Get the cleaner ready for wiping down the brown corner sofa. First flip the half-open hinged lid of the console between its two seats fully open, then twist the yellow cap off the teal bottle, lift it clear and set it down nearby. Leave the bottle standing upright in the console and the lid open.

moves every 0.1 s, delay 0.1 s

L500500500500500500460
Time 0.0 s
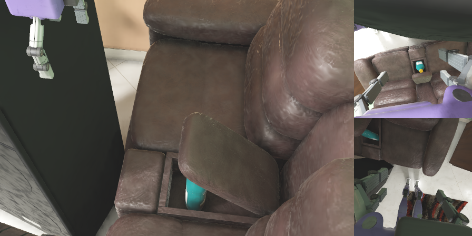C555 R467644273500600500487500401128e432593197 L448641387500600500513500599128e368598406

L514492504493509496460
L536480510483523489460
L547476511480529486500
L546480508485527487500
L541483504490523488460e527476490
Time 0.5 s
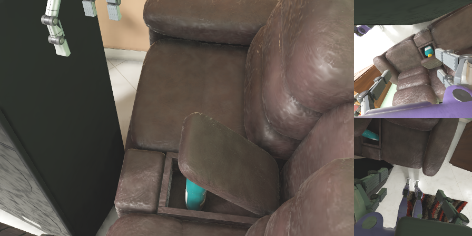C555 R467644273500600500487500401128e432593197 L463634390509596475546518587108e374597405

Re500500500 L533487501495518490460e524479491
L526491501499514492460e523494492
L525491500500513493460e525506492
L525498498501514495467
L528498495503516496500
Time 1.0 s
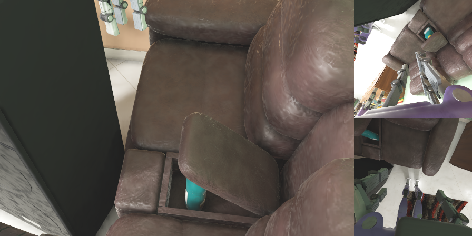C555 R467644273500600500487500401128e432593198 L479628391513592464573516566018e389591399

L526499493505516496500
L516499495504510498500
L505499499502503499500
hold
hold
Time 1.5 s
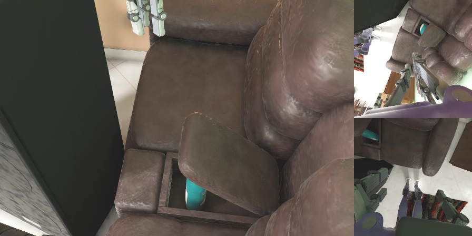C555 R467644273500600500487500401128e432593197 L488627389510594466585509552013e403595392

L513504494505509500500
L525508487511518500500
L530512481515521502500
R501500499 L527515480517521503500
L523519479518521504500
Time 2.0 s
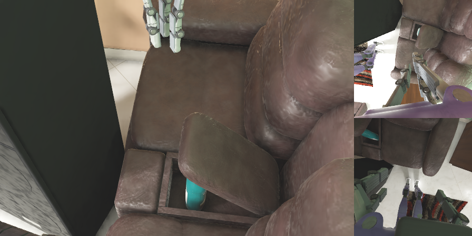C555 R467644273500600500487500401128e432593198 L497631383502598480595504531013e415596384

L520524478519521505500
L519530476520521506500
L517535475521521506500
L514539474522521506500
L512543473521521506500
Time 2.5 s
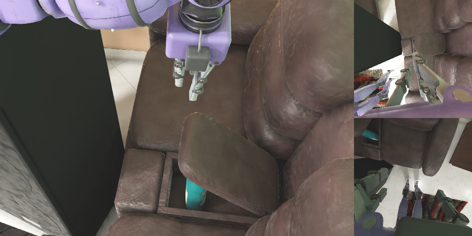C555 R467644273500600500487500401128e432593197 L507647371491598518599511494013e429600368

L509549473520521506500
L507555473520522505500
L505560473519523504500
L503564474518523503500e502532484
L501569475517524501500
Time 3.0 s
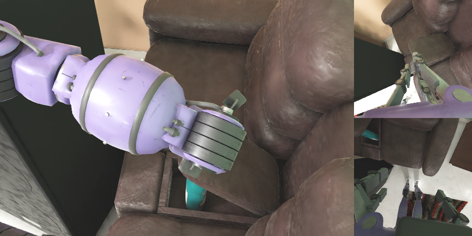C555 R467644273500600500487500401128e432593197 L511676356498582556588529462013e435615355

L499568478516524500500
L499542486509516499500
L499515495
hold
hold
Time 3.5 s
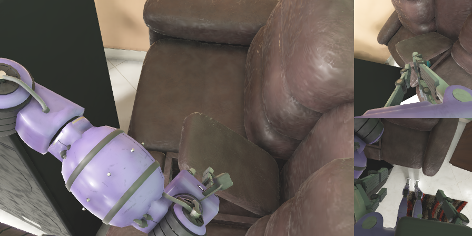C555 R467644273500600500487500401128e432593197 L511699348516571569575538445013e434628349

R500501500
L500500500
R500502500 L499502500
R500507500e502508500 L499508500e500509500
R500514500500500501500e504517499 L499515500501500501500e500519501
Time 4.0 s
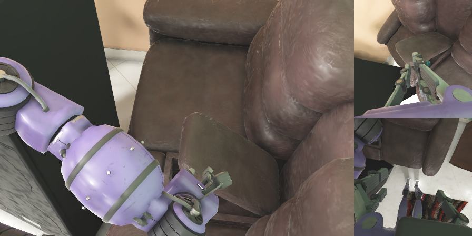C555 R467645273500600500487500401128e432593197 L511699349515571569575537445013e434628349

R500520500e505524499 L499521500e501526504
R500522500e505526498 L500522500e501528505
R499525501e505528498 L500524500e500529503
R500525500e504527499 L500525500e500528502
R501522500e504525499 L500523500e500526502
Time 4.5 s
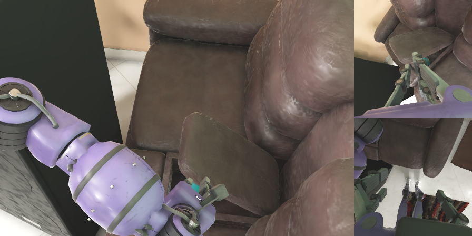C555 R467657273499600500487500401128e435606197 L510712349515571569574538445013e434642350

R501520500e504522499 L501520500e501523503
R500520500e503522499 L501519501e501523503
R499521500e503523499 L500520500e500523503
R500518500e503522499 L500519500e500522503
R500519500e503522499 L501519500e501522502
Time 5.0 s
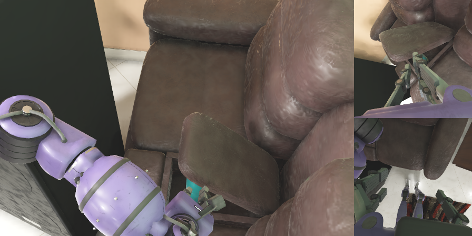C555 R467669273499600500487500401128e437619196 L510724348515571569574538445013e435655352

R500520500e503522499 L501519500e501523502
R500521500e503523499 L500521500e500524502
R500520500e503523499 L500521500e500523502
R500520500e503522499 L500521500e500522502
R501520500e503521499 L501519500e501522502
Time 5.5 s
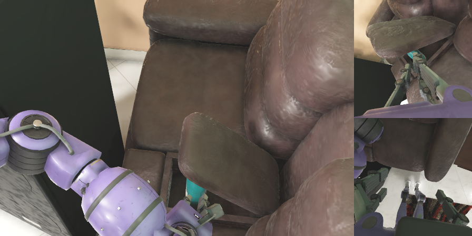C555 R467680273499600500487500401128e438632196 L511735349515571569574538445013e435668353

R501519500e504522499 L501518500e501522503
R500519500e504523499 L500519500e501523504
R499517500e504522499 L500517500e500523505
R500512500500500499500e504517499 L501512500500500499500e500519504
R500505500e502509500 Le499511502
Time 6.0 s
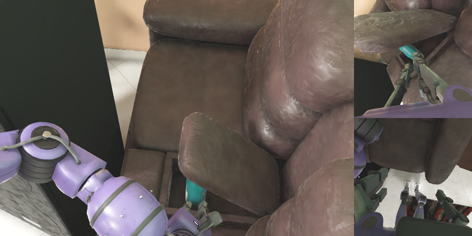C555 R467690273499600500487500401128e441644195 L511744348515571569574538445013e436680354

hold
hold
hold
hold
hold
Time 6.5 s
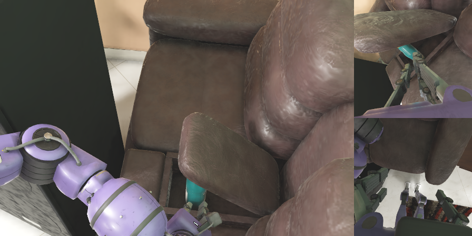C555 R467690273500600500487500401128e441646195 L511745349515570569575538445013e435683355

Le497507499
Le492519495
Le488527491
L500500500e487529488
Le488529485
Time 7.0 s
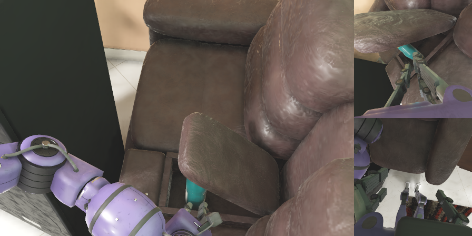C555 R467690273500600500487500401128e441646195 L511745348515571569575537445013e433690353

Le488528483
Le488526480
Le488525477
Le489523475
L500501500e489522473
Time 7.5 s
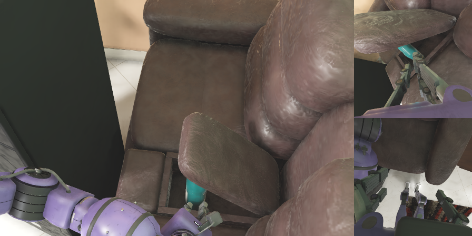C555 R467690273500600500487500401128e441646195 L511745348515571569575537445013e426704343

Le490520471
Le491517469
Le492515467
Le493512465
Le494510464
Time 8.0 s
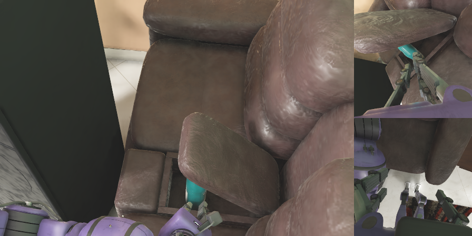C555 R467691273500600500487500401128e441646195 L511745349515571569575538445013e421714327

L501499500e496506463
Le497503472
L500499499
hold
hold
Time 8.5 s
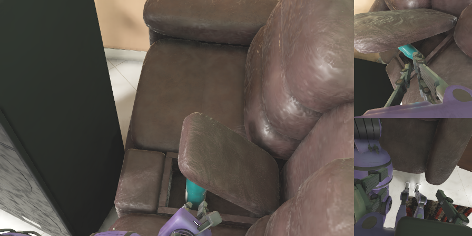C555 R467690273500600500487500401128e441646195 L511745349515571569575538445013e419717313

L486499509502501486500
L472497519504502473500
L470495527503502469500
L483492529502502470500e441524519
L501492531500503473500e460513520
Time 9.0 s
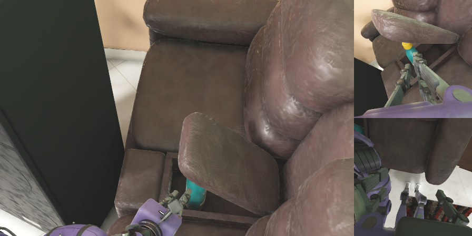C555 R467690273500600500487500401128e441646195 L501743357541558571582510444013e399729319

L515490532497504477500e481504522
L524480524495505485500
L528471512493506494500
L532464504492506499500
L533463502492506502500
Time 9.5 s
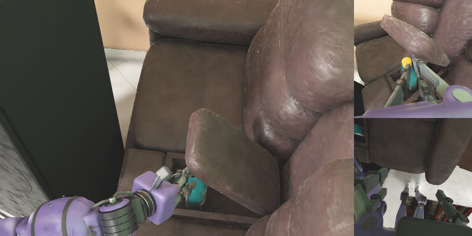C555 R467690273500600500487500401128e441646195 L511734369561550562577483438012e392730329

L534464501493506503500
L536465500493506503500
L538467500492505503500e545472503
L539470500493505503500e545468501
L541474499493506504500e543464503
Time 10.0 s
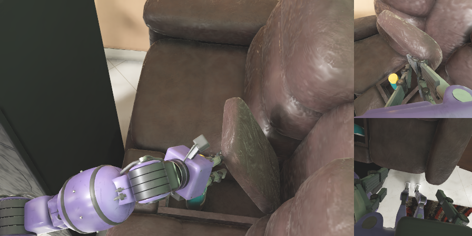C555 R467691273500600500487500401128e441646195 L530717369562562547572478434010e414718333

L540477500493505504500e541461503
L534482500494504503500e533466502
L527487499496504502500e524472501
L521491499497503502500
L518493500498502502500
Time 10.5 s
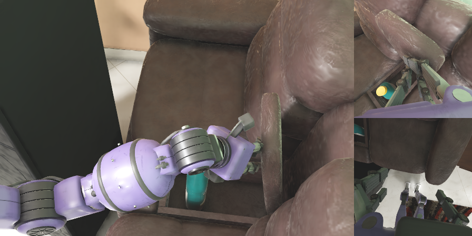C555 R467690273500600500487500401128e441646195 L548707368561571536568476431008e433700334

L511497499
hold
L501500500
hold
L502502501501502499500
L507510505505509498500
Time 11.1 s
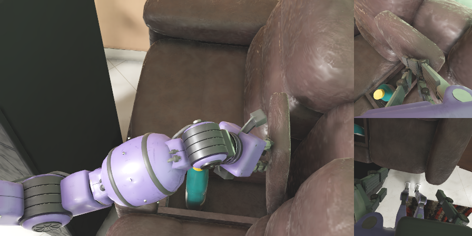C555 R467691273500600500487500401128e441646195 L551706368560572534568476431008e438694334

L513519509509516498500
L516519508507512499500
L515513503503505499500
L509506500
L506506500
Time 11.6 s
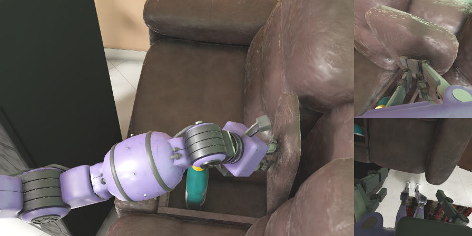C555 R467690273500600500487500401128e441646195 L557711371567567531555482419007e436695338

hold
hold
L483510504496498505500e494508501
L462515508492494510540e488516503
L453519511488489515540e492509504
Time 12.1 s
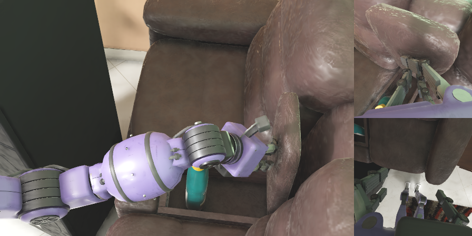C555 R467691273500600500487500401128e441646195 L554713371565569531557482420008e435696338

L455521512486484518540e502496503
L459526513485482520540e508487503
L461530514484484522540e510483506
L463531513484490521539e509481511
L464531512485496520500e507480515
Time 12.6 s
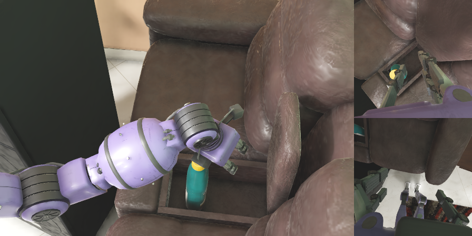C555 R467691273500600500487500401128e441646195 L531725378532592523580487442051e435695340

L466531512486500520500e507477518
L469530511486502518500e508474518
L481518506491501511500e504481512
L493504502e502492504
hold
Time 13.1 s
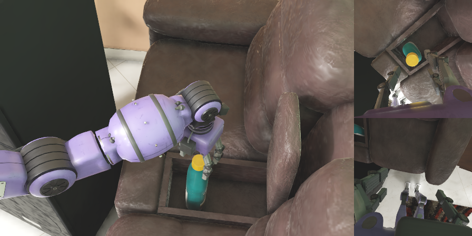C555 R467691273500600500487500401128e441646195 L515740384500600499583499445071e439683348

L500500500
L500503500
L500511499
L501520499
L501521499
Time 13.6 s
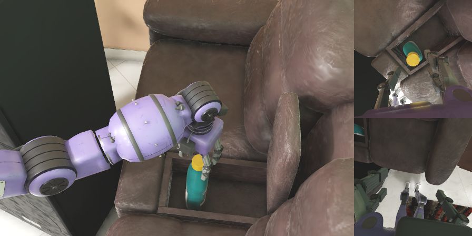C555 R467691273500600500487500401128e441646195 L515742384500600500584500445071e439684348

L500515500500500500460
L500507500500500500460
L500502500500500500460
hold
L500501500500500500460
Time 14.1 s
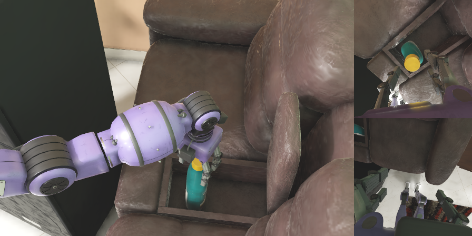C555 R467691273500600500487500401128e441646195 L515749383500600499584500445069e439683348

L500500500500500500460
L500500500500500500462
hold
hold
hold
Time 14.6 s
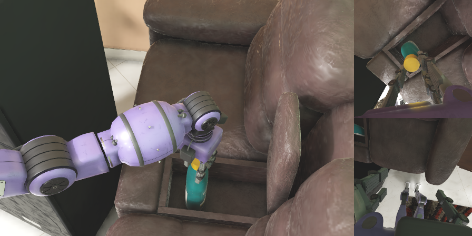C555 R467691273500600500487500401128e441646195 L515749383500600499584500445037e439683348

hold
hold
L491499501500499500500
L483498502500497500500
L479498502500496500500
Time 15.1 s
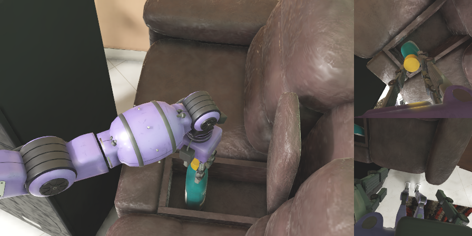C555 R467691273500600500487500401128e441646195 L514749383500600499584500446037e437686348

L479498501500496500500
L479498500500496500500
L481499501500497501500
L487504501500498501500
R500500500 L493509501500498500500
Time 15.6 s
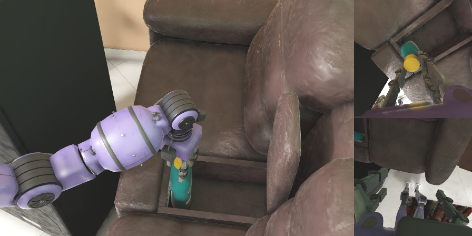C555 R467691273500600500487500401128e441646195 L503749384500600500587500452037e427700348

L495515500500496501500
L495519500500492502500
L495520499500483503500
L496520499499474503500e503503489
L496520498498468504500e506501487
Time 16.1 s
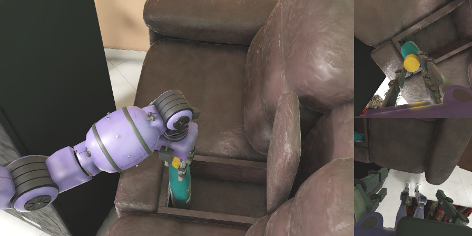C555 R467690273500600500487500401128e441646195 L502749385503600501593497463037e426702347

L496520497498464505500e508498489
L496520497497461506500e509494491
L496520498496457506500
L495520498495451507500
L494520498494451507500
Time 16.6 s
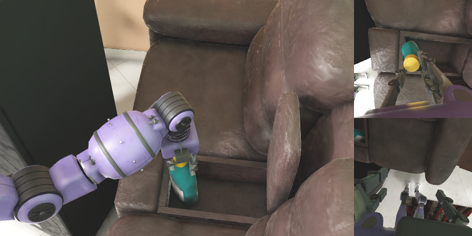C555 R467690273500600500487500401128e441646195 L506749385507600503596492527037e430701341

L492521498495468507500
L492521497495488508500
hold
hold
L495521498495477505500
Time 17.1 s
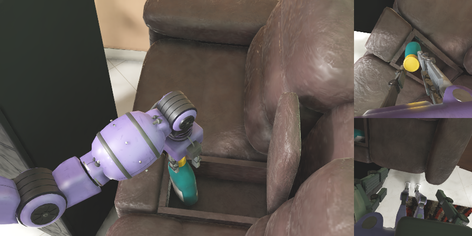C555 R467690273500600500487500401128e441646195 L506749386506600504574493567037e432699339

L497520501494455505500
L500518504494448505500
L503515506495447504500e514478504
L504513507497447503500e513478505
L505510508499447503500e510479507
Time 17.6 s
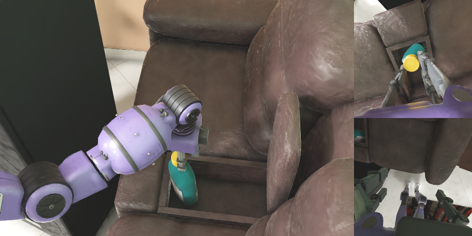C555 R467690273500600500487500401128e441646195 L507749389503600500510499599037e438692340

L504507509500447502500
L503504509501447502500
L500504507501447502500
L496503505502447502500
L493503503502447502500
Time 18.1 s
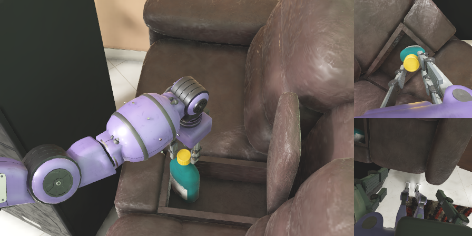C555 R467690273500600500487500401128e441646195 L510749393501600498422502562037e442682344

L492503501502446502500
L492503500502447503500
L492503498501447504500e505497490
L492503497500447504500e506495490
L492503495499447504500
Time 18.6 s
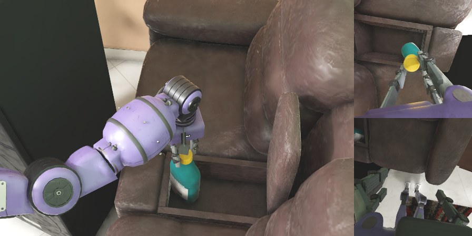C555 R467690273500600500487500401128e441646195 L507749394503600500405503468037e442685338

L493502494499447504500
L494502493499447504500
L496502492499447504500e501500497
L497502492498447503500e500501499
L498502493498447502500e500500498
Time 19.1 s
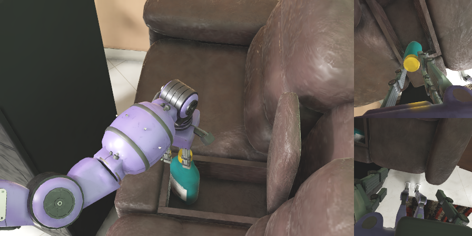C555 R467691273500600500487500401128e441646195 L505749391502600501476501403037e444685332

L499500493498451502500e500499499
L499493495498469502500e501498501
L500485499e501498501
L501477500e501498501
L500475499e501496500
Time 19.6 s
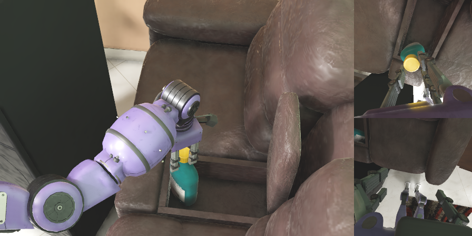C555 R467691273500600500487500401128e441646195 L504745389500600499542500409037e444685330

L500484500500500500500
hold
hold
hold
L481500500e498511486
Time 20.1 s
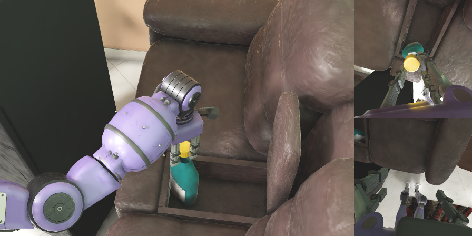C555 R467691273500600500487500401128e441646195 L504739389500600499542500409037e444684330

L462500500e497515470
L453504498e497514467
L455507499e498508472
L460519499e494513481
L467530499e488519488
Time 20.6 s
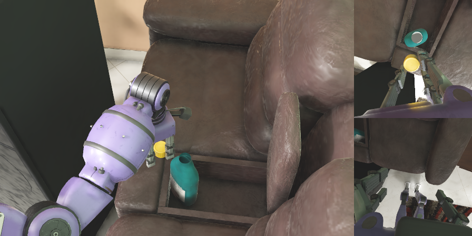C555 R467691273500600500487500401128e441646195 L486740389502600500542499409037e443690317

L474538500
L482542500
L488543500
L491542500
L495539500
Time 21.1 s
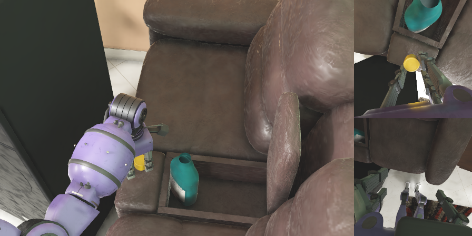C555 R467691273500600500487500401128e441646195 L474760389500600499542500409037e436700314

L498535500
L499525500
L500515500
L500507500
hold
